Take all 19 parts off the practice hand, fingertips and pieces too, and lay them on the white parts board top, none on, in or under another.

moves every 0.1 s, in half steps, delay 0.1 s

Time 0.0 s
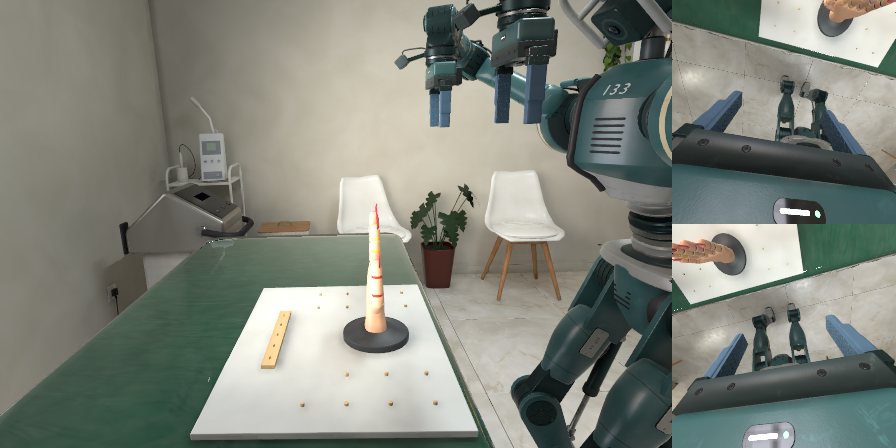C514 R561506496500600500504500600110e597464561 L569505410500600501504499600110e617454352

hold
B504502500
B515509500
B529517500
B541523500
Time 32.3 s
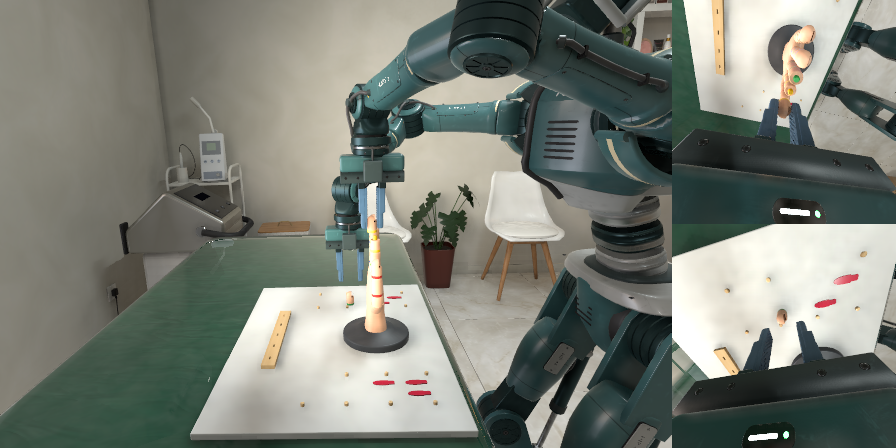C514 R508592491500600500600500497035e551501539 L518550438500600500600500497017e546479369

R518392474 L475562450
R521392468 L477568452e500530474
R523396462 L477570454e500530478
R523398454 L477570456e500534480
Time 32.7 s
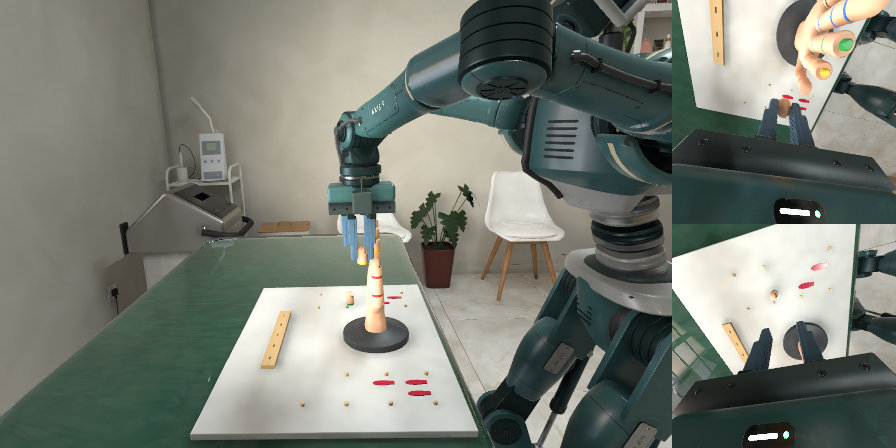C514 R512572486500600500600500497035e554487541 L513561428500600500600500497017e546485363

R523404442 L479572458e498538484
R523412434 L481574462e498538488
R519426420 L481574464
R518446410 L483576466
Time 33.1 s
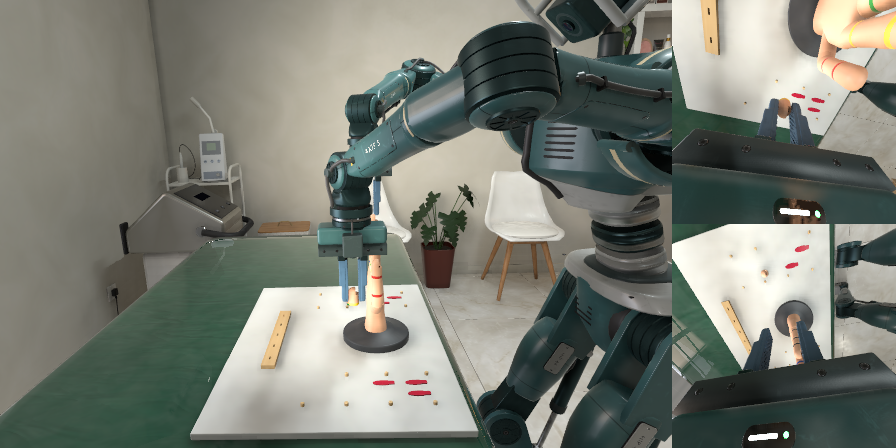C514 R517551474500600500600500497035e555477536 L509576419500600500600500497017e546492359

R510470412 L483578468
R505492428 L487580472
R501502454 L488578480e496542508
R500504478500500500500 L492570488e494538514
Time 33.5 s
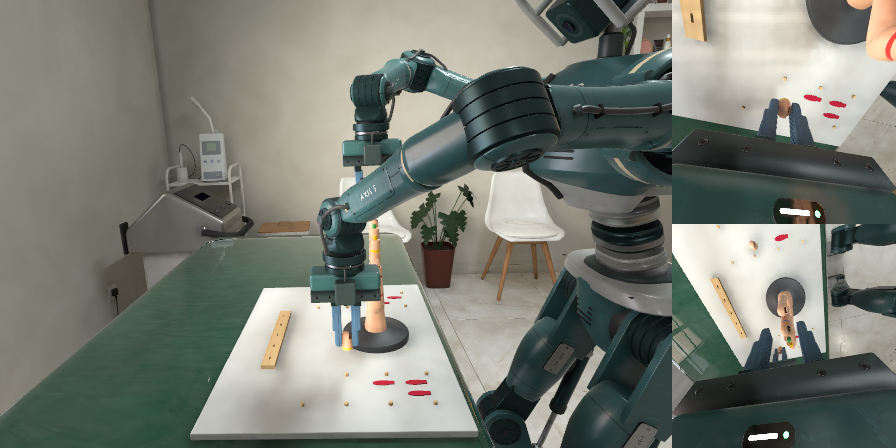C514 R519544455500600500600500497035e552473523 L505595412501600500600499497017e545502358

L496544494e498522508
L498516498
hold
hold
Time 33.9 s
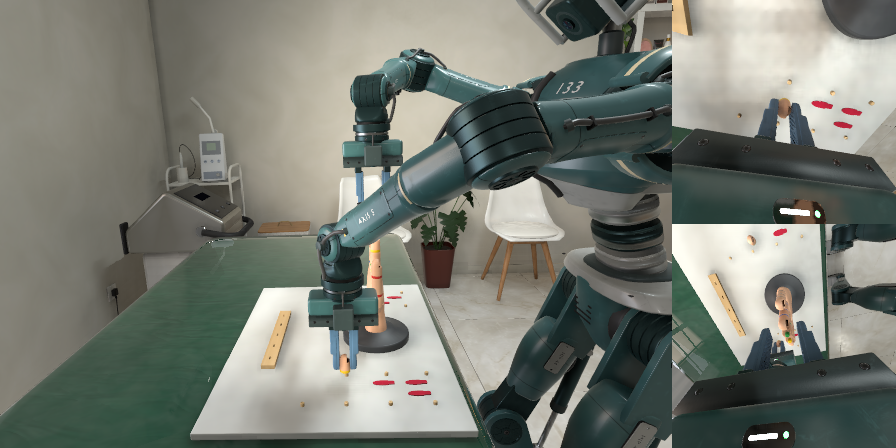C514 R519544454500600500600500497035e551473520 L505603411500600500600500497017e544507360

R498522500500500500493 L500518500
R498542500 L500536498
R500542500 L500536500
R500526500 L500520500
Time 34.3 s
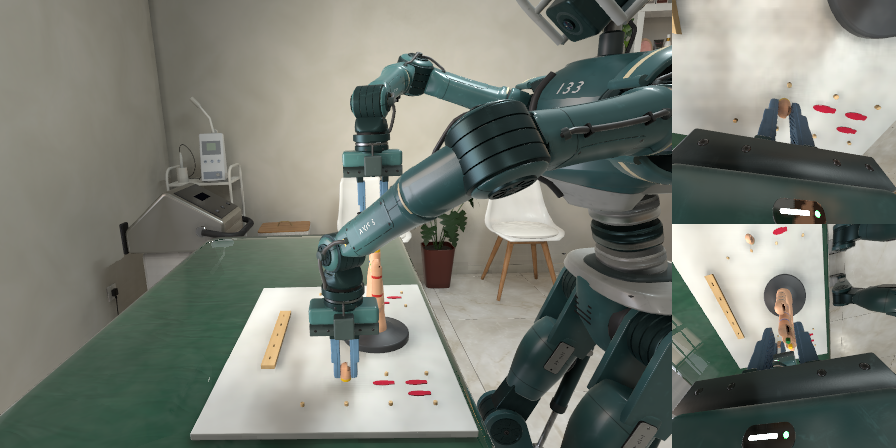C514 R519550454500600500600500497028e550475520 L505608411500600500600500497017e544510361

R502514500 L500508500
hold
hold
R498500500500500500481 L500502500500500500514
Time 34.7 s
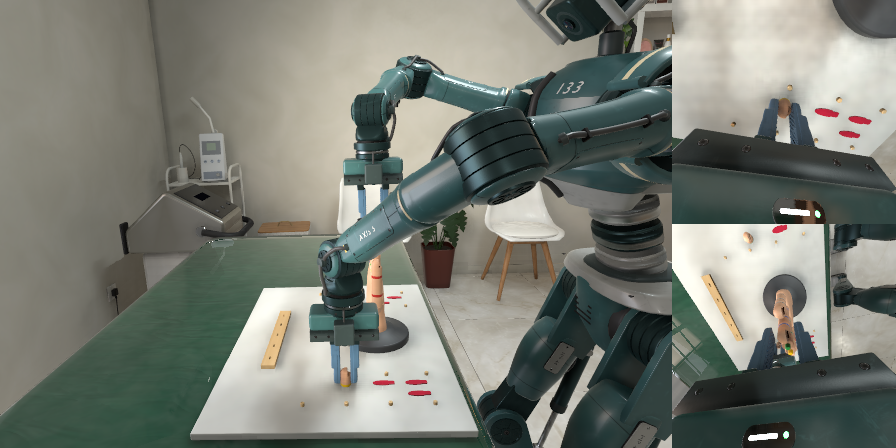C514 R519552454500600500600500497028e549477520 L505609411500600500600500497017e544512361

L500502500500500500512
hold
hold
R500498500 L500496500
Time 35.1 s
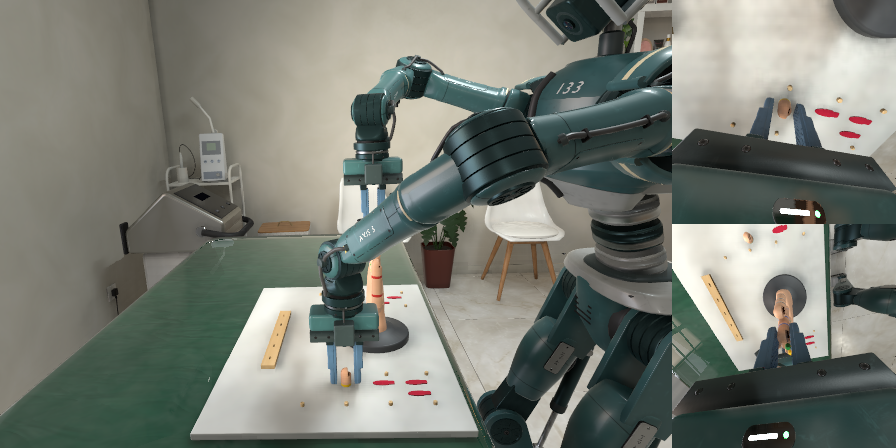C514 R519552454500600500600500497017e549477520 L505610411500600500600500497029e544512362

R500488500 L500478500
R498476502 L500456500
R490462516 L504428504e502452486
R477466534e506492510 L510410508500500500506e506442482
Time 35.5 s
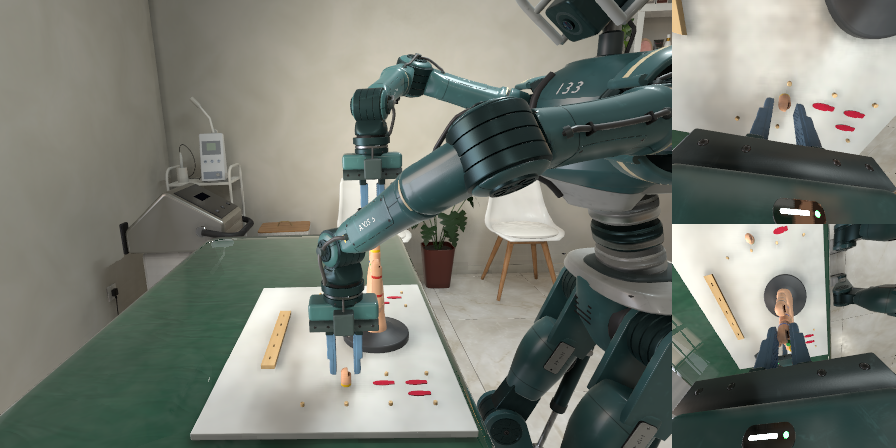C514 R519550454500600500600500497016e549476520 L505605411500600500600500497029e545509360

R463492555e509502532 L518398514e510438480
R455528569e505520538 L524398520e508442482
R451552573 L526396526e512442488
R455564567 L527400533e510446496
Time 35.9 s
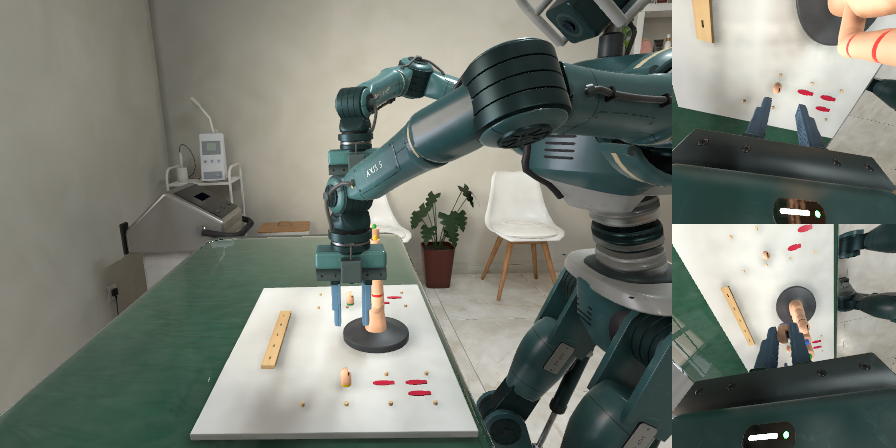C514 R511550467500600500600500497016e551477526 L508582414499600500600501497035e546496356

R459570563 L529402539e508448504
R461576557 L529404547e504450516
R463580555 L531410557e499452530
R465584551 L531418567e495456542
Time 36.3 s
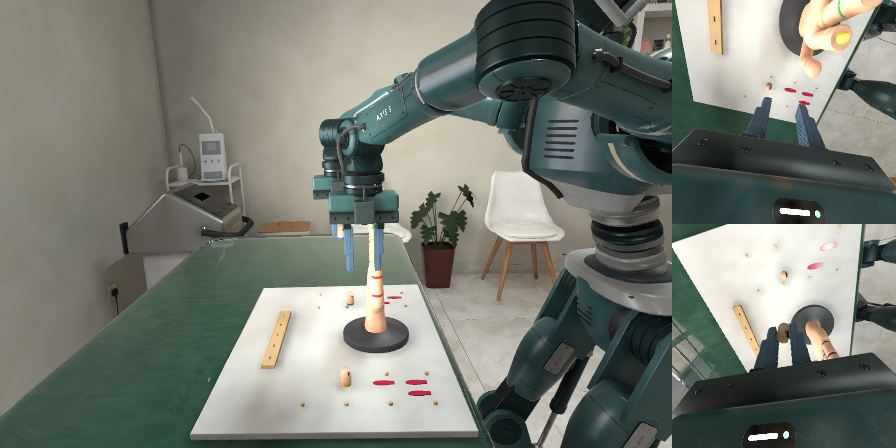C514 R503563478501600500600499497016e550485532 L514564421499600500600501497035e548485357

R469588545 L527434581e491464554
R473592540 L522450588e485474570
R477596532 L514472584e485484570
R482596526 L509492572
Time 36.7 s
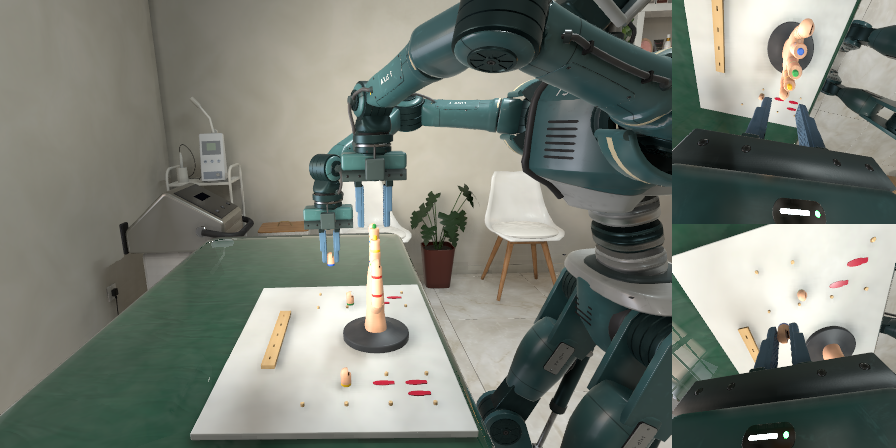C514 R497581488501600500600499497016e549497533 L519549437500600500600500497035e546477368

R488590516 L503504546
R494578508 L502506522
R498546504 L500502506
R500516502 L500500502
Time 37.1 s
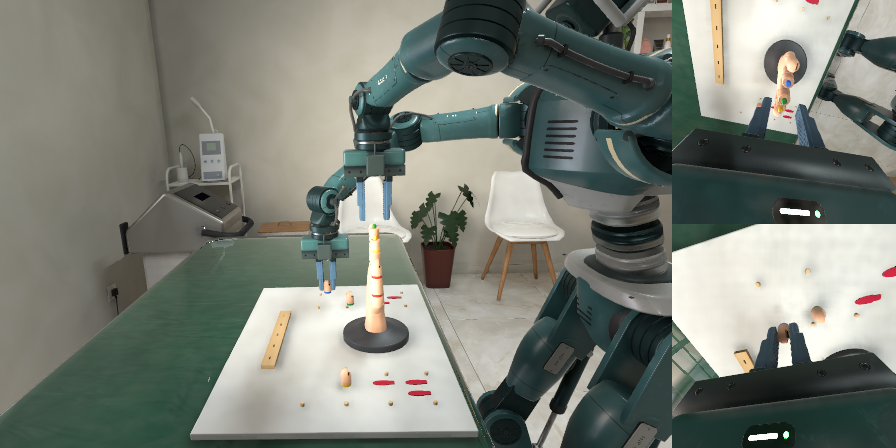C514 R494602492500600501600500498016e547509530 L521549448500600500600500497035e544477377

hold
hold
R500518500 L500524500500500500494
R500536500498502500500 L500544500
R500536498 L500544500
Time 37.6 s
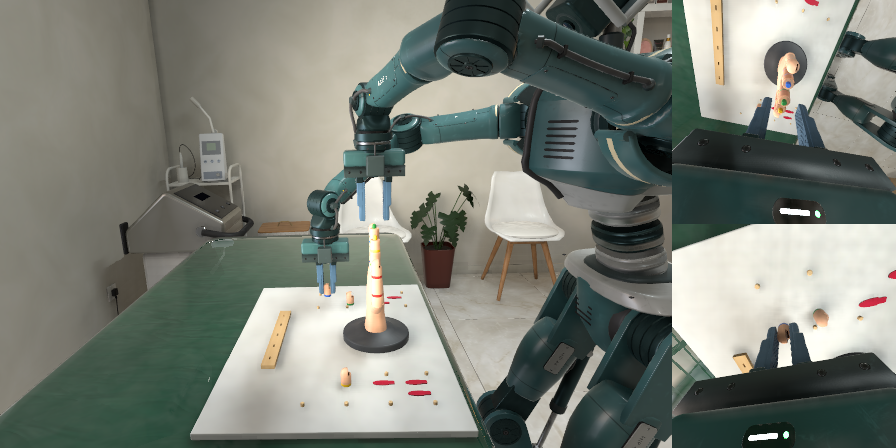C514 R494603493500600501600500498016e547511529 L521550448500600500600500497030e544478378

R500520498500500500500 L498528500
R500508500 L500514500
hold
hold
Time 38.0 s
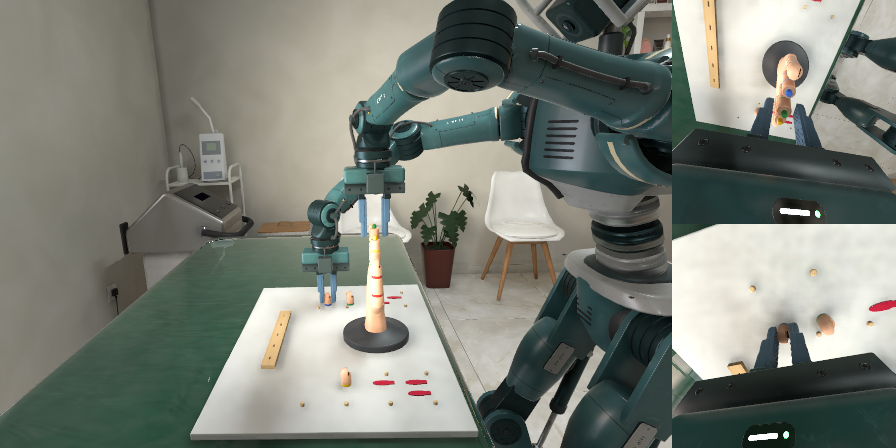C514 R494608492500600500600500497016e547514528 L521557448500600500600500497029e543482378

R500504500500500500514 L498500500500500500481
R500504500500500500512
hold
hold
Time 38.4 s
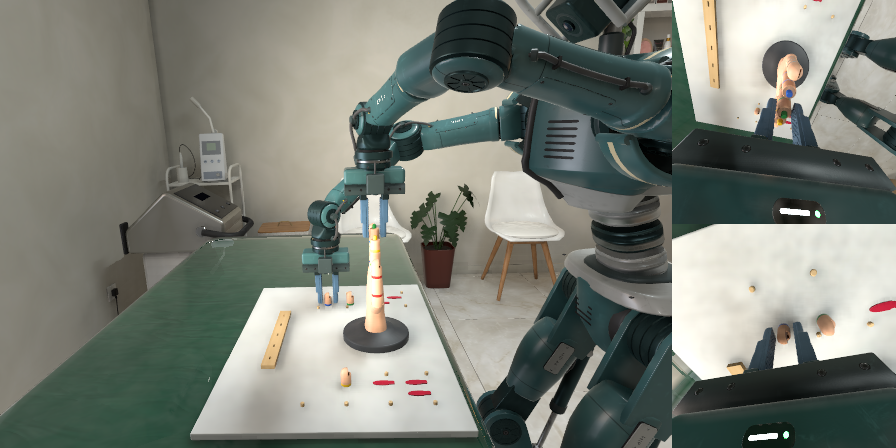C514 R494609492500600500600500497030e547515527 L521557448500600500600500497019e543482378

R500496500 L500498500
R500478500 L500488500
R500454502 L498474498
R508428500 L494452492e510472492
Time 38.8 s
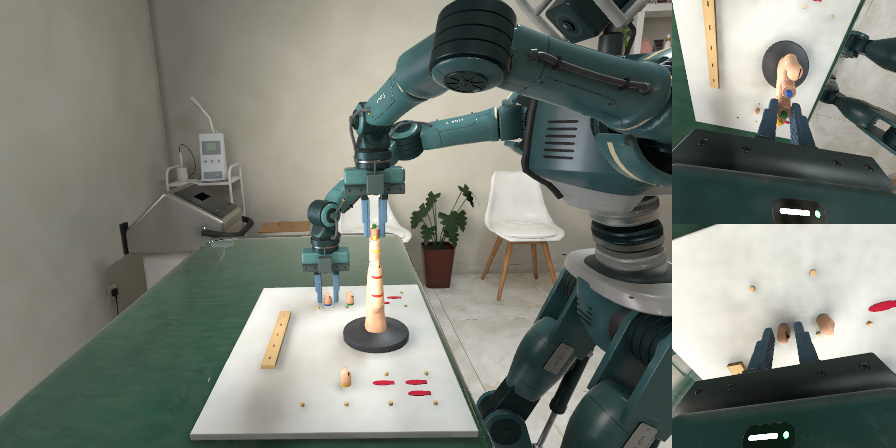C514 R494608492500600500600500497028e547514528 L521557448500600500600500497018e543481378

R516412496500500500507 L486444484
R526402492 L467466461
R534400489e517428532 L449504441
R540400483e518428524 L443540433
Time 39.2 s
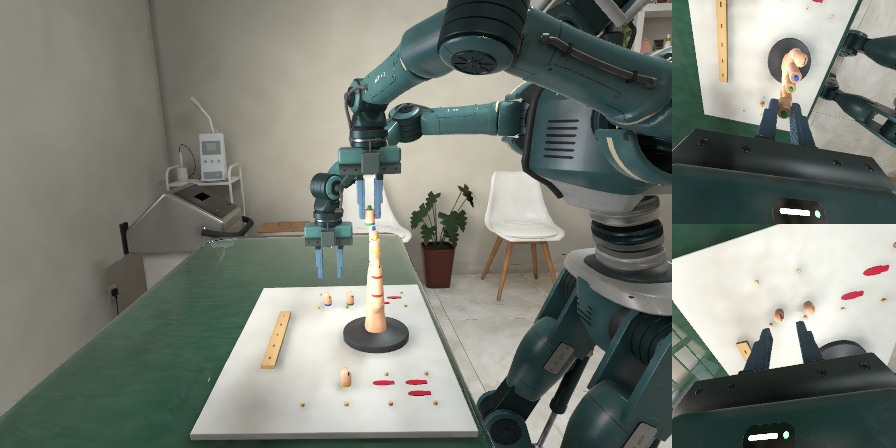C514 R497590492499600500600501497035e549502534 L517547444500600500600500497018e545477375

R544402479 L447558437
R549406473 L453572445
R549410465 L457578451e494540484
R549416455 L461582455e494540490
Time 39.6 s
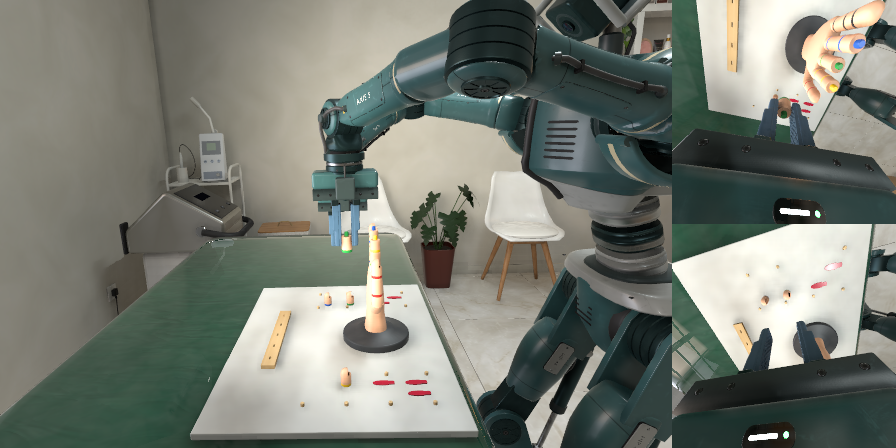C514 R505572488499600500600501497035e553488539 L507556433500600500600500497018e544485368

R547422445 L463584457e494546492
R543436429 L467588461e494550496
R538452419 L471592467e494552502
R526476418 L476594474e494552508
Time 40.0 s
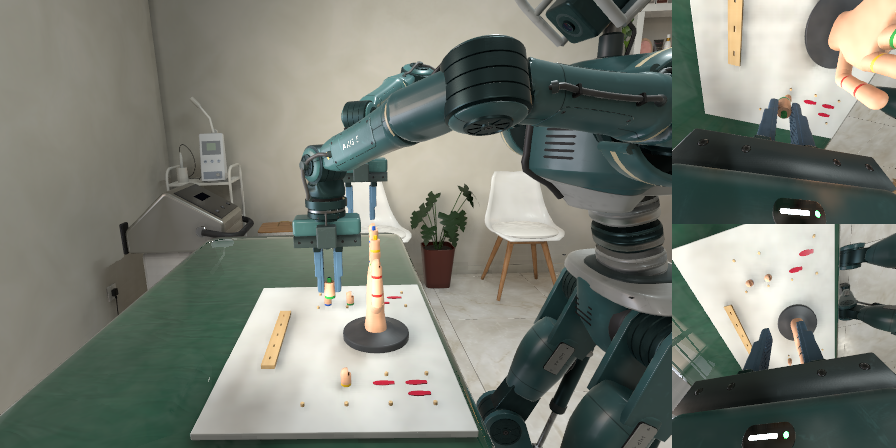C514 R516553475500600500600500497035e555478536 L498576423500600500600500497018e542495367

R513494430 L480594480
R503504454 L486588486
R500504476 L492578492
L496546496
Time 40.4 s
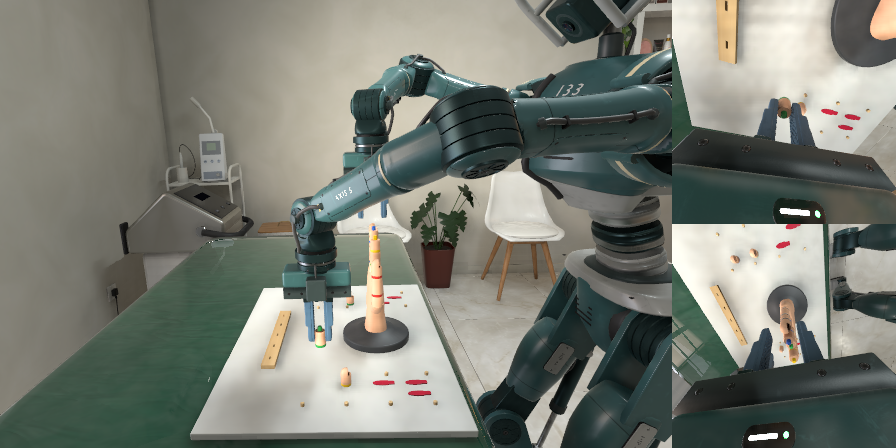C514 R519550461500600500600500497035e551476526 L494596418501600500600499497018e541507369

hold
L500500502
hold
R500504500500498500492 L500502500
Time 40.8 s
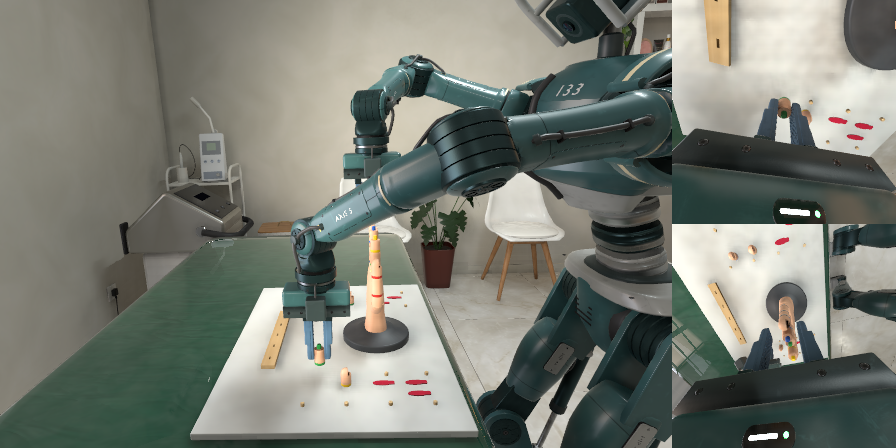C514 R519550460500600500600500497035e551476525 L494602418500600500600500497018e541511370

R500520500 L500518500
R500538500 L500534500
R500538500 L498532500
R500526500 L498520500
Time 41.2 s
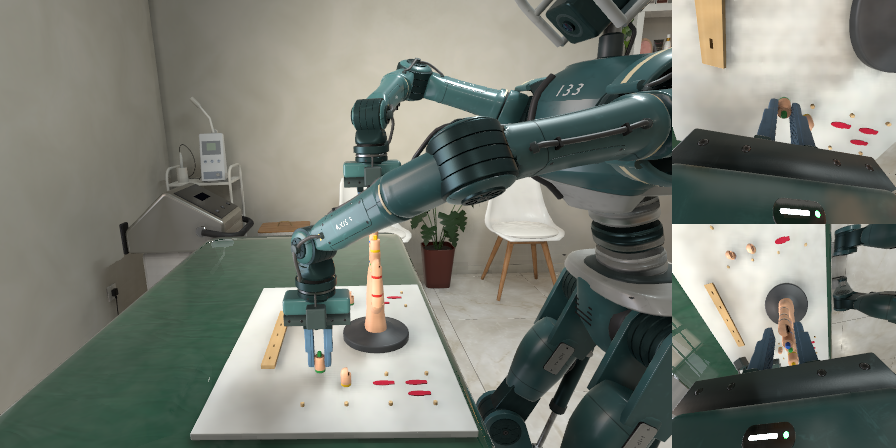C514 R519554460500600500600500498027e550478525 L494606418500600500600500497018e541513371

R500512500 L500508500e498496508
R500504500 L502504500e500496502
Le500498500
R500500500500500500482 L500502500500500500515
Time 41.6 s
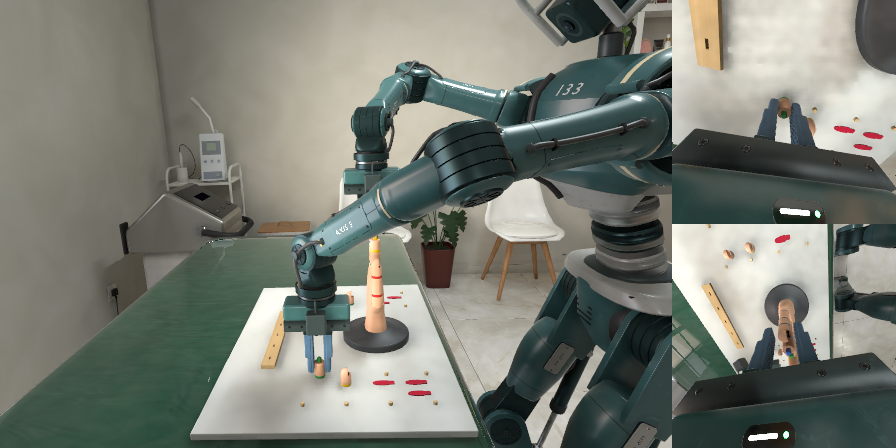C514 R519558460500600500600500498027e550479525 L494609418500600500600500497018e541514373

L500500500500500500512
hold
hold
R500498500 L500496500
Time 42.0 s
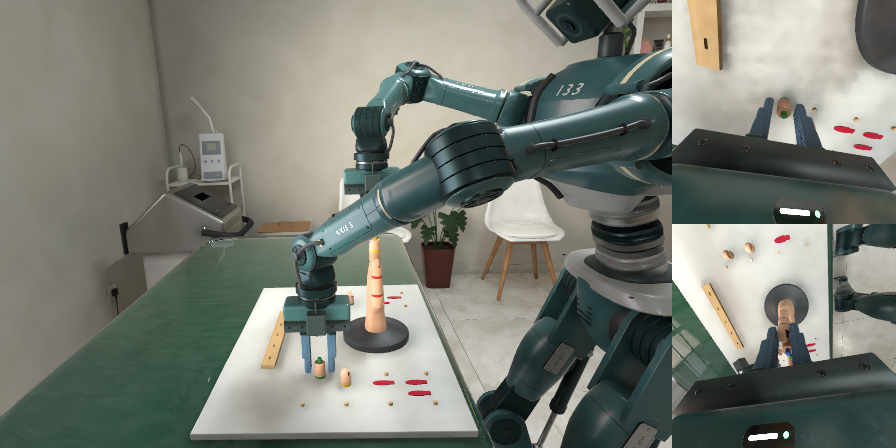C514 R519558460500600500600500498017e550480525 L494609418500600500600500497030e541515373

R500488500 L500478500
R500478504 L502456500
R500480524 L508430500
R499496548e513494534 L518414498500500500505
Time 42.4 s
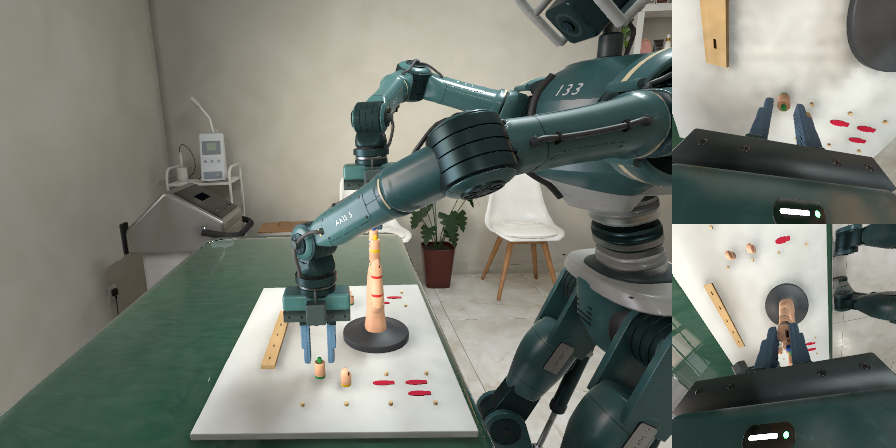C514 R519555460500600500600500498016e550479525 L494604418500600500600500497030e541512371

R497520560e515502542 L526404500
R497540562 L534406505e513434468
R497552560 L542410507e515436472
R497556558 L546410509
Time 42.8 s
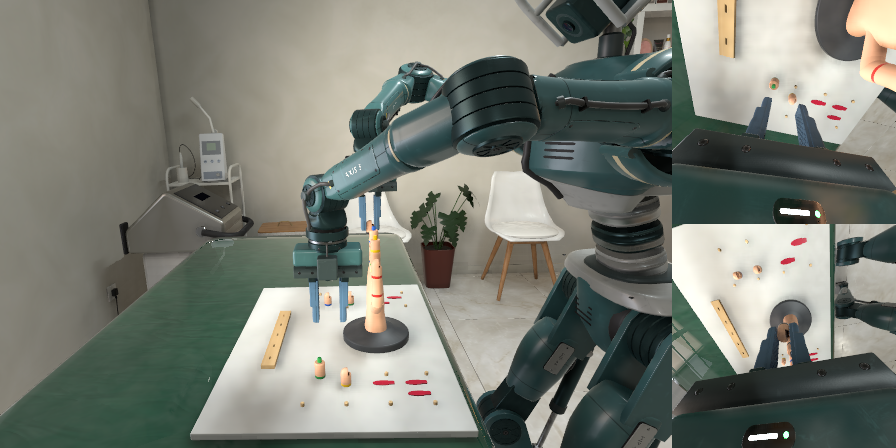C514 R519560473500600500600500498016e553479534 L500582418499600500600501497035e543499363

R497558554 L550414515
R497560552 L552416521
R497562550 L551420533500500498500e512452498
R499564548 L549426543e508454512
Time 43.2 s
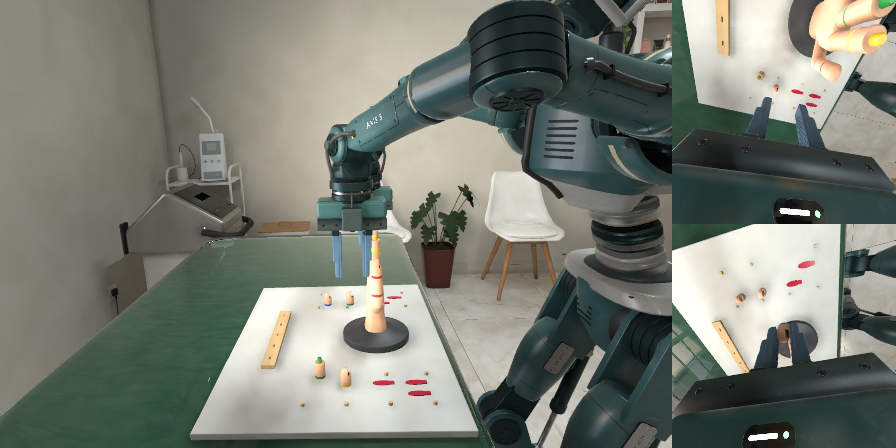C514 R518571483500600500600500498016e555485541 L509566420499600500600501497035e547488358

R497566546 L547438559e499462530
R497566542 L541454573e491472544
R497568538 L529476575e485484556
R497570534500502500500e506554518 L515496568e483496558
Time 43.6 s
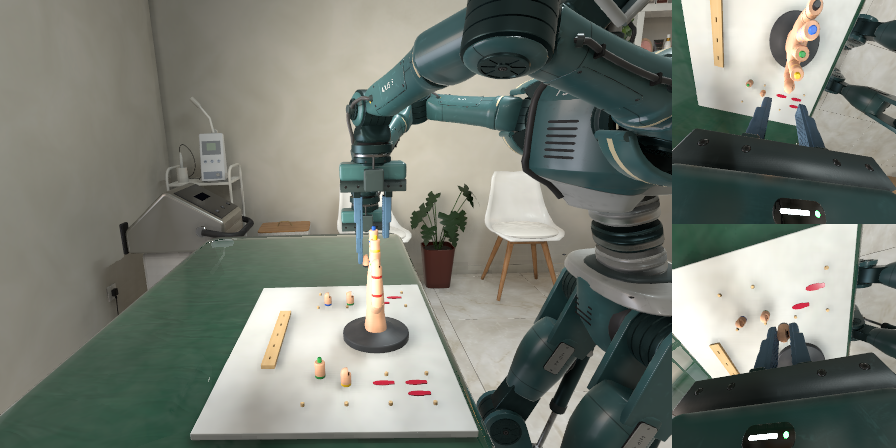C514 R518587494501600500600499498016e556492546 L519552434499600500600501497035e547479364

R497574528 L505504546e487502540
R500572518 L502504524
R500546508 L500502506
R500516502
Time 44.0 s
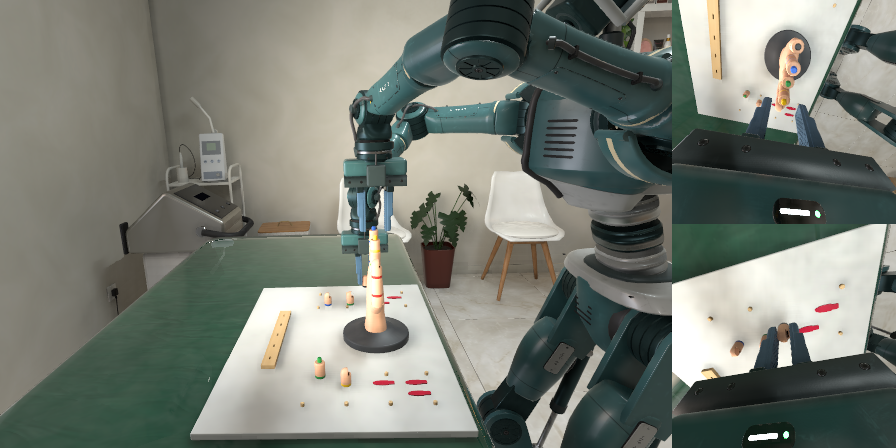C514 R518600499501600500600499497016e556503547 L521552442500600500600500497035e545479372

hold
hold
hold
R500518500 L500522500500500500494
R500536500 L500544500
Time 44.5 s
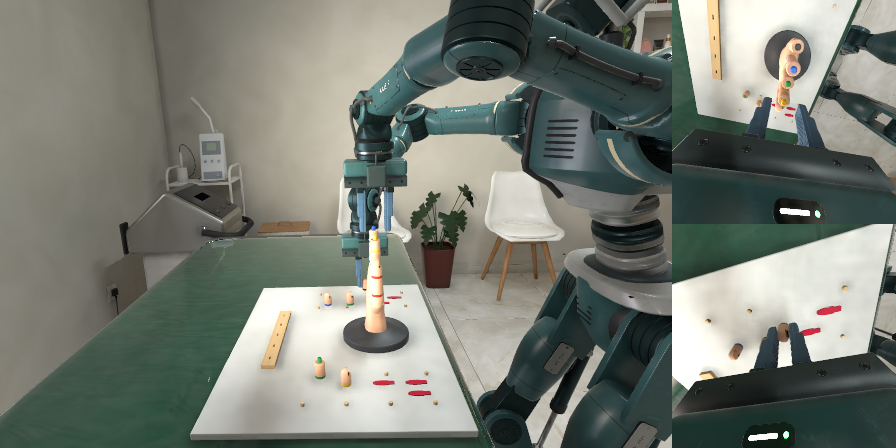C514 R518602499500600500600500497016e556504547 L521553442500600500600500497035e545479372

R500536500 L500544500
R500520500 L500528500
R500508500500500502500 L500514500
hold
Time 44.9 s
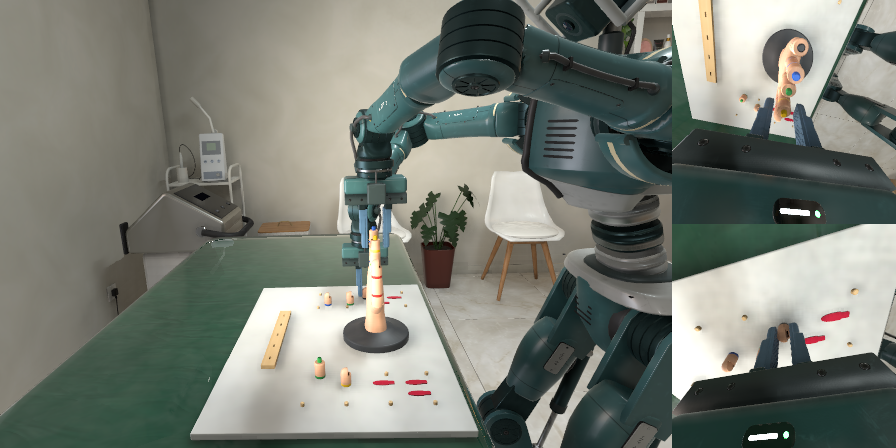C514 R518608499500600500600500497016e555508546 L521561442500600500600500497029e543483373

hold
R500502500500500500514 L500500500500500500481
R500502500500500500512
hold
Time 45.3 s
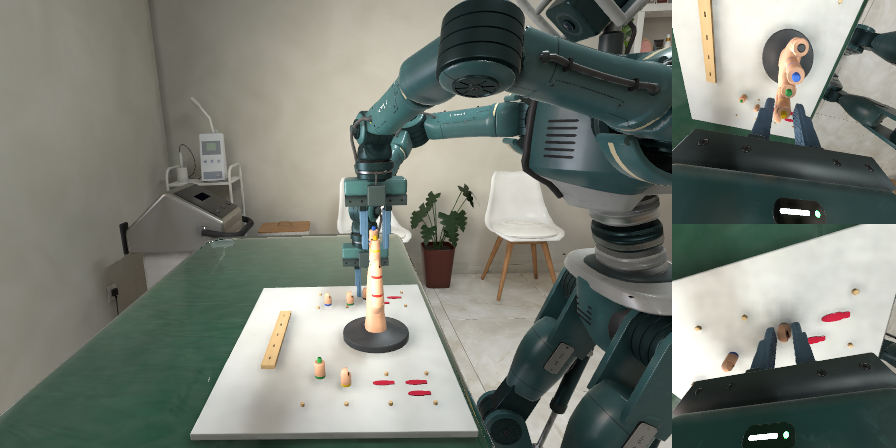C514 R518608499500600500600500497022e555508546 L521561443500600500600500497027e543483373

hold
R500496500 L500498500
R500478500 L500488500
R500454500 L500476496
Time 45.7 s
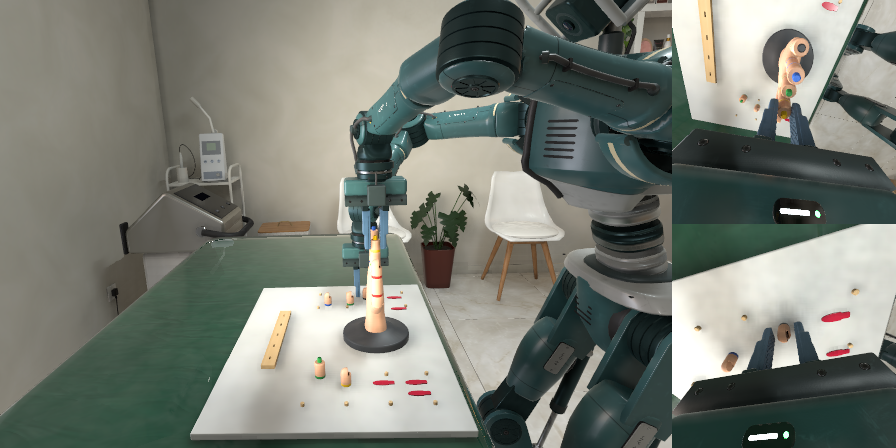C514 R518608499500600500600500497028e555508546 L521561443500600500600500497018e543483373

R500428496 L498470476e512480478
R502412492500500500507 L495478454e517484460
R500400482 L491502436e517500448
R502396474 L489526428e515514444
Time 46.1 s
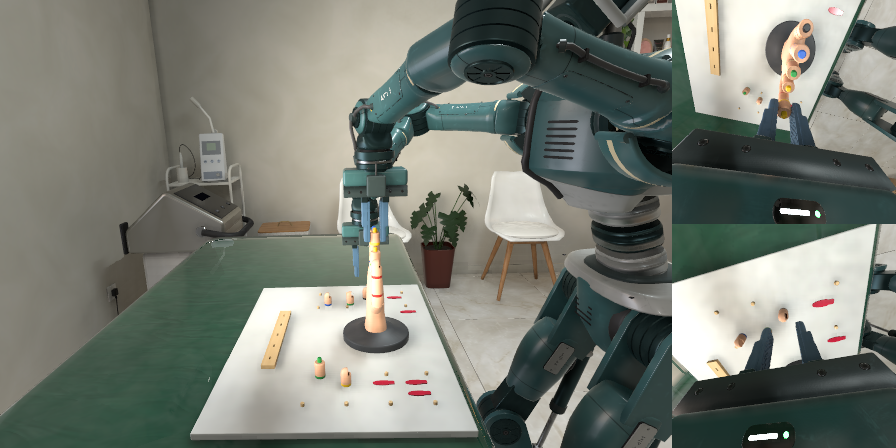C514 R518592498500600500600500497035e557500549 L520556436500600500600500497018e545480368

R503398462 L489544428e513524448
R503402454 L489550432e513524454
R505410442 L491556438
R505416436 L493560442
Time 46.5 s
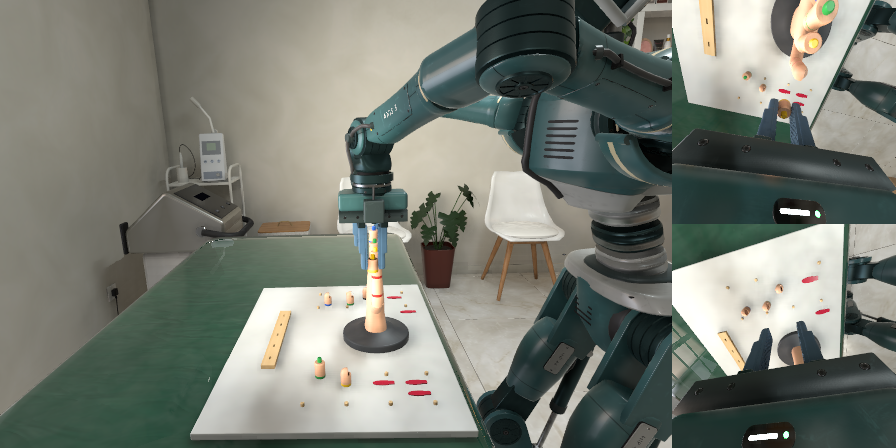C514 R518571490500600500600500497035e558489548 L517565421500600500600500497018e548484357

R503422424 L491564446
R502432416 L491568450
R504446408e475468428 L493572456e504532484
R504458404 L495574462e500532492
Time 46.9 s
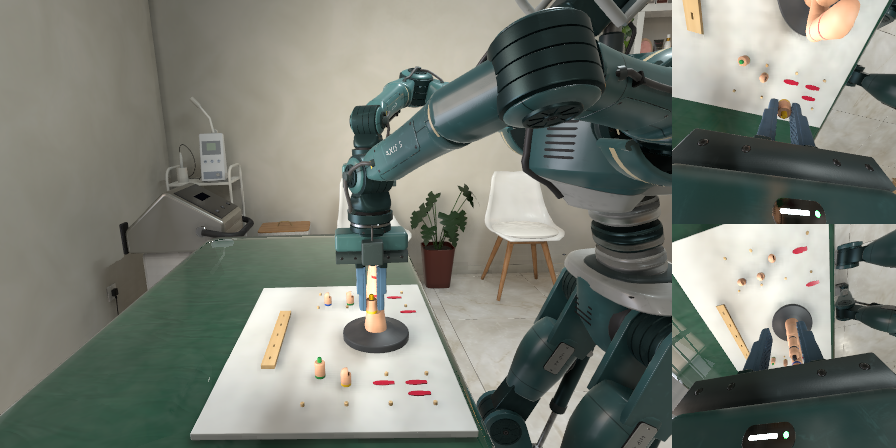C514 R519557475500600500600500497035e554482538 L516577411500600500600500497018e550492350

R502474412 L495576468e498536496
R499488428 L494578474e496538500
R499496454 L496580484
R500498478 L498574492
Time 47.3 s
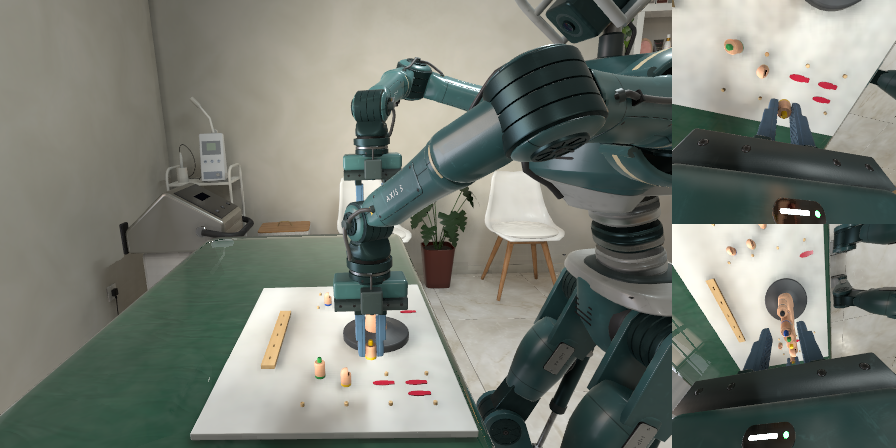C514 R519550456500600500600500497035e550478523 L515595404500600500600500497018e550499349

R500500494 L498546496
hold
L500500500
hold
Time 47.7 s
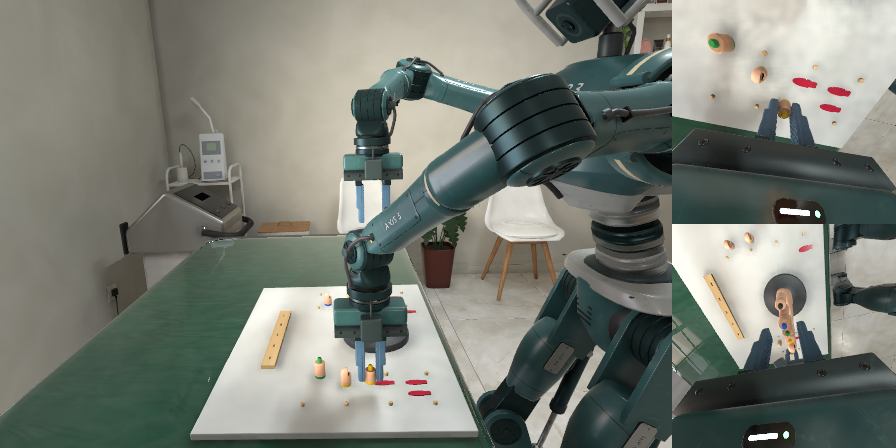C514 R519550454500600500600500497035e549478521 L515604403500600500600500497018e549505351

R500504500500500500493 L500502500
R500522500 L498518500
R500542500 L500534500
R500542500 L500534500498500500500e500532504
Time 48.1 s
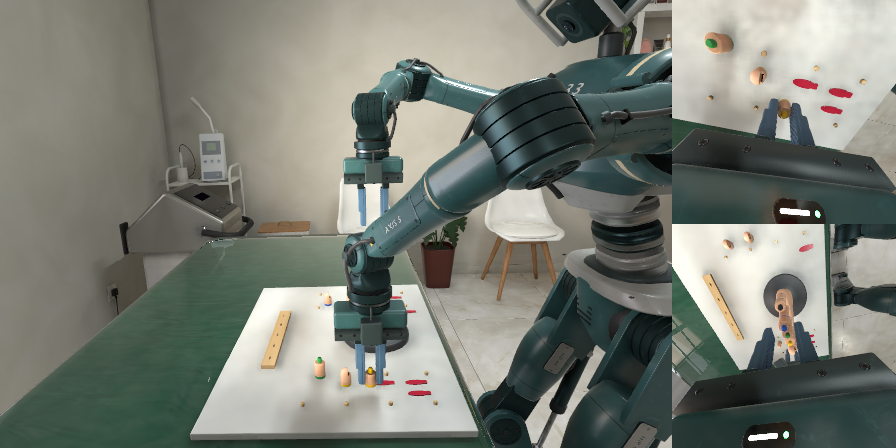C514 R519553454500600500600500497028e549479521 L515606403500600500600500497018e549506351

R500528500 L500520500e502528500
R500514498 L500508498
hold
hold
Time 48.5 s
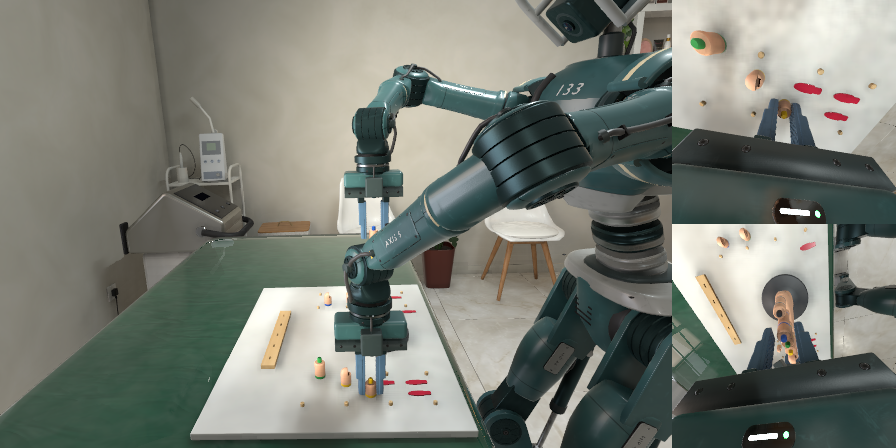C514 R519558454500600500600500497028e548482520 L515610403500600500600500497018e549511351

R500500500500500498481 L500502500500500500514
L500502500500500500512
L500502500
hold
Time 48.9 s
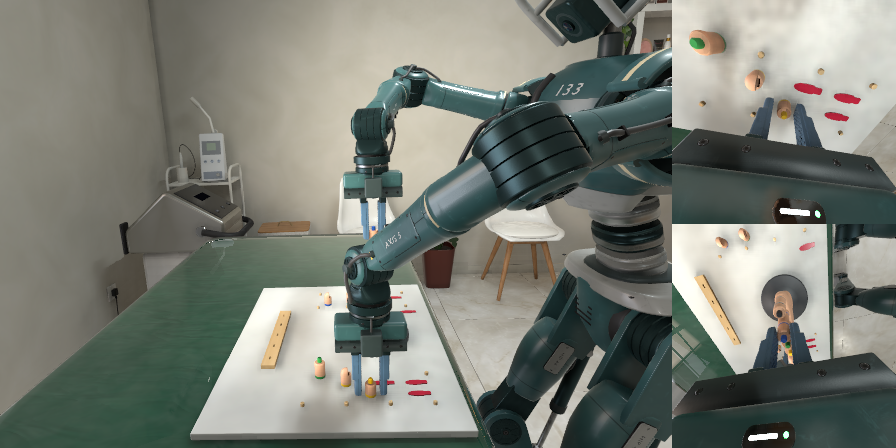C514 R519559454501600500600499497017e548482520 L515610403500600500600500497030e549511351

R498496500 L500496500
R498488500 L500478500
R498474502 L500456500
R498454514 L502436502
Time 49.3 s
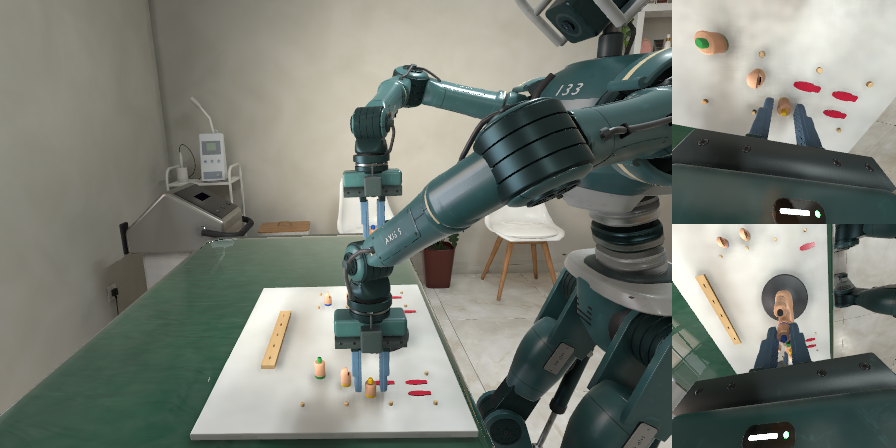C514 R519557454500600500600500497017e548482520 L515607403500600500600500497030e549510351

R491450530 L504422504500500500505
R481478556 L508416506e510454484
R475516576 L510416510500500498500e508452490
R474546582 L508416516
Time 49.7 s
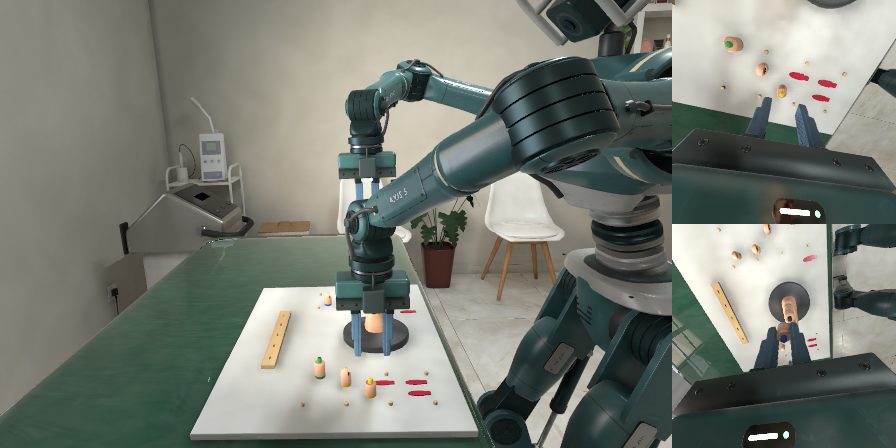C514 R516550462500600500600500497017e550479526 L516591404499600500600501497035e551502347

R475560580 L510418522
R477566574 L511420528
R477572568 L511424536
R477576566e505534528 L511432548e492464524
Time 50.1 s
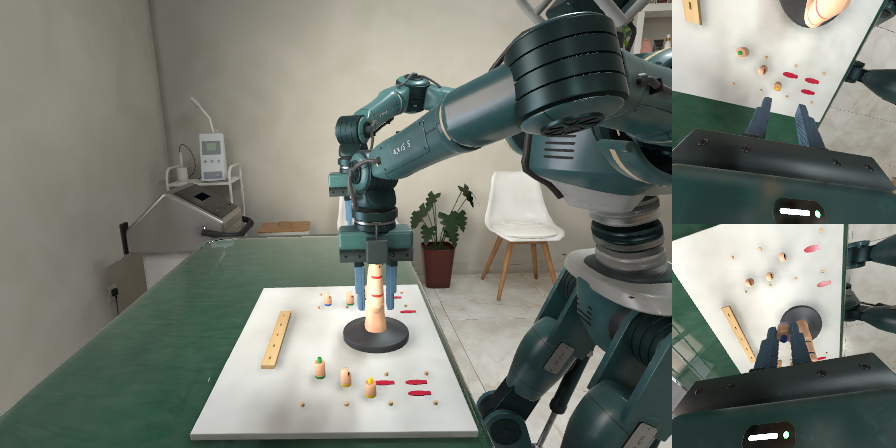C514 R511563479501600500600499497017e552485536 L518573409500600500600500497035e553493346

R479576562500500502500 L511442558e485464536
R481580560 L511454568e479472546
R483584554 L509470574e475484554
R483586550 L505488576e473492560
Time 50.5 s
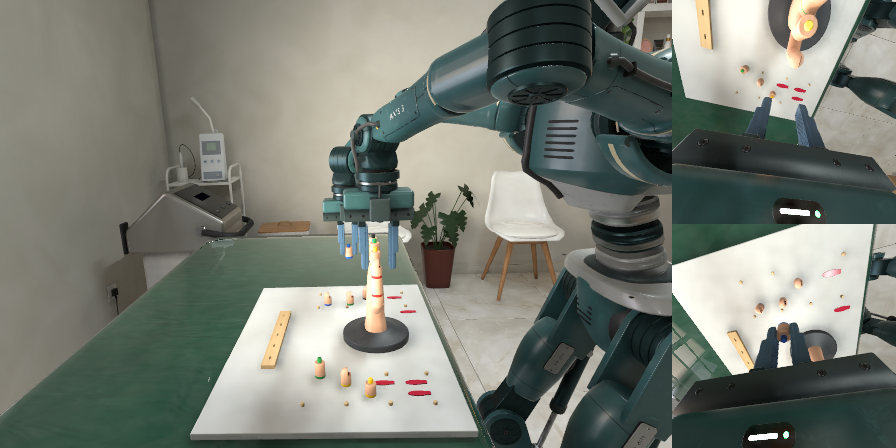C514 R507578490500600500600500497017e553493542 L520562420500600499600500497035e550486353

R485588544 L501500568e477500554
R489584532 L501506546e485502536
R494574520 L502504522
R496542508 L500502506
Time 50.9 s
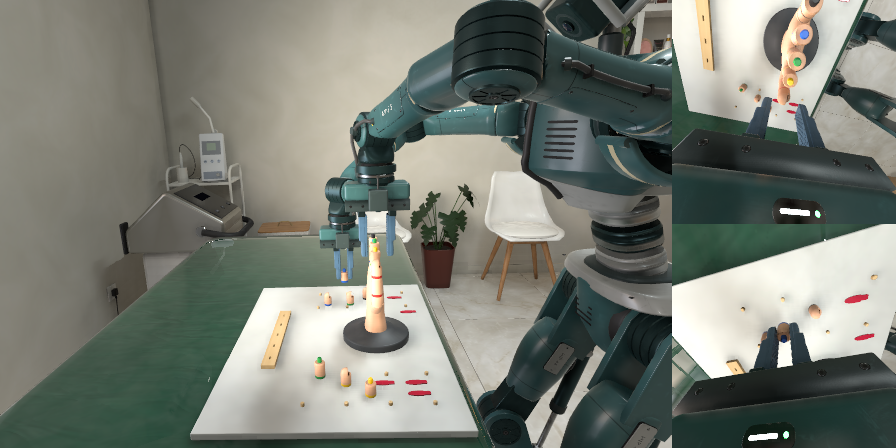C514 R505596500501600500600499497017e553504543 L521561434500600499600500497035e545486364

R498516502
hold
hold
R500518500 L498524500500500500495
R500534500 L498546500
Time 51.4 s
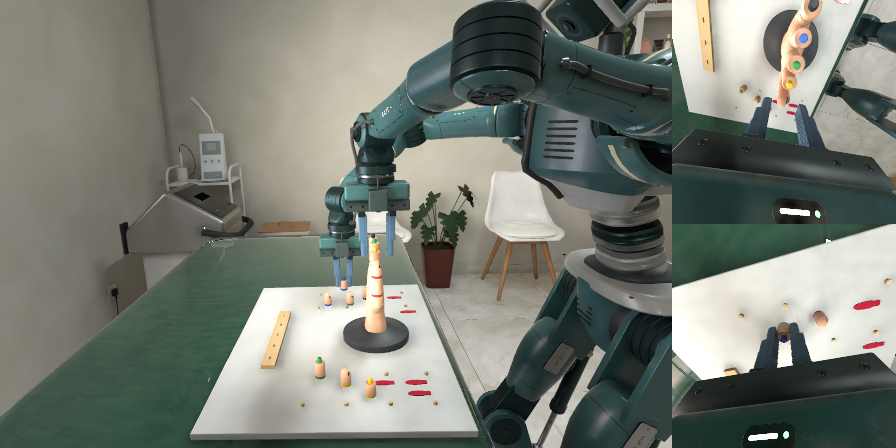C514 R504602501500600500600500497017e553507542 L521562434500600500600500497035e545486365

R500536500 L498546500
R500522500 L498530500
L500514500
hold
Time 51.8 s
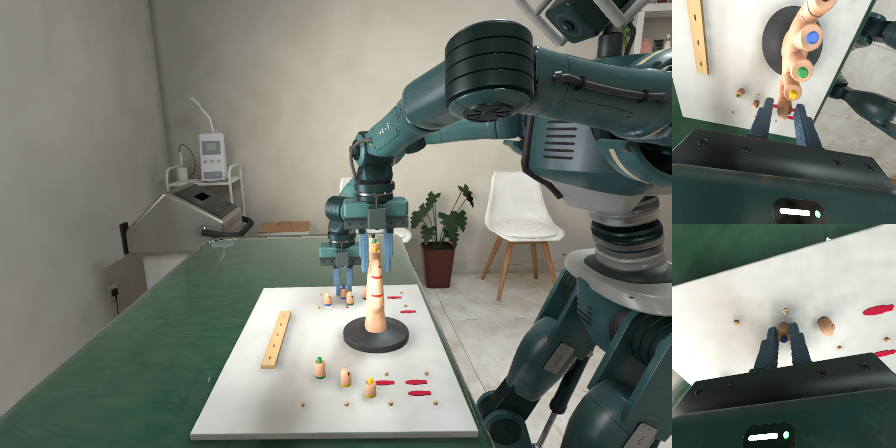C514 R504608501500600500600500497017e552511540 L520570435500600500600500497030e543490366

L500500500
R500502500500500500515 L500500500500500500481
R500502500500500500512
hold
